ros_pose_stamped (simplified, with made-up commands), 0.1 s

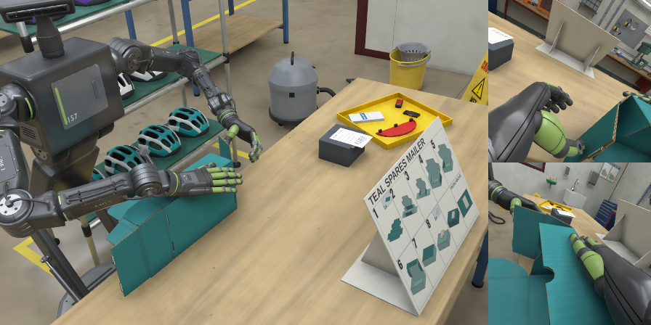R 502 29 958, -14 40 -91, 55 80 26, 29, tips 55 104 74, 27 144 97, 4 153 102, -18 147 95, -40 123 85. L 461 246 951, 36 -83 -43, -92 -39 0, 63, tips 14 -7 124, 21 -84 125, 4 -85 125, -13 -85 121, -27 -87 109. Base. Camera 1268 -747 1768, -52 65 -55, 81 59 -7
right_pose: {position: {x: 0.5021, y: 0.0286, z: 0.9576}, orientation: {x: -0.267, y: -0.939, z: -0.176, w: 0.126}}
right_gripper: {position: 0.0291}
right_thumb: {thumb_x: 0.0546, thumb_y: 0.1042, thumb_z: 0.0743}
right_index: {index_x: 0.0269, index_y: 0.1436, index_z: 0.0969}
right_middle: {middle_x: 0.0039, middle_y: 0.1531, middle_z: 0.1018}
right_ring: {ring_x: -0.0177, ring_y: 0.1475, ring_z: 0.0947}
right_little: {little_x: -0.0400, little_y: 0.1231, little_z: 0.0850}
left_pose: {position: {x: 0.4608, y: 0.2457, z: 0.9511}, orientation: {x: 0.706, y: -0.466, z: 0.446, w: 0.293}}
left_gripper: {position: 0.0627}
left_thumb: {thumb_x: 0.0141, thumb_y: -0.0066, thumb_z: 0.1237}
left_index: {index_x: 0.0212, index_y: -0.0840, index_z: 0.1252}
left_middle: {middle_x: 0.0036, middle_y: -0.0846, middle_z: 0.1251}
left_ring: {ring_x: -0.0131, ring_y: -0.0847, ring_z: 0.1213}
left_little: {little_x: -0.0272, little_y: -0.0871, little_z: 0.1092}
base: {forward: 0.0000, left: 0.0000, turn_left: 0.000}

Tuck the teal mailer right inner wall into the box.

right_pose: {position: {x: 0.5025, y: 0.0285, z: 0.9525}, orientation: {x: -0.269, y: -0.937, z: -0.174, w: 0.136}}
right_gripper: {position: 0.0297}
right_thumb: {thumb_x: 0.0502, thumb_y: 0.1037, thumb_z: 0.0776}
right_index: {index_x: 0.0265, index_y: 0.1428, index_z: 0.0971}
right_middle: {middle_x: 0.0038, middle_y: 0.1537, middle_z: 0.1014}
right_ring: {ring_x: -0.0178, ring_y: 0.1476, ring_z: 0.0947}
right_little: {little_x: -0.0401, little_y: 0.1222, little_z: 0.0850}
left_pose: {position: {x: 0.4398, y: 0.2227, z: 0.9442}, orientation: {x: 0.699, y: -0.428, z: 0.488, w: 0.298}}
left_gripper: {position: 0.0637}
left_thumb: {thumb_x: 0.0148, thumb_y: -0.0052, thumb_z: 0.1237}
left_index: {index_x: 0.0212, index_y: -0.0832, index_z: 0.1256}
left_middle: {middle_x: 0.0037, middle_y: -0.0839, middle_z: 0.1250}
left_ring: {ring_x: -0.0131, ring_y: -0.0848, ring_z: 0.1213}
base: {forward: 0.0000, left: 0.0001, turn_left: 0.000}
